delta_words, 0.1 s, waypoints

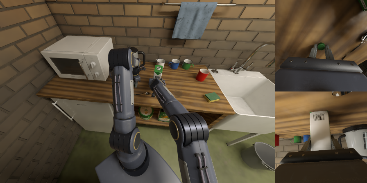R 154 530 594, 18 55 82, -98 0 21, 60. L -23 603 618, -1 100 0, 45 0 -89, 26. Camera 617, 0 75 67, 100 0 0

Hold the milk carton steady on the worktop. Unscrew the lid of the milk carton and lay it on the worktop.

R left 1 cw 1 close 7 L right 0 tipaway 0 close 26
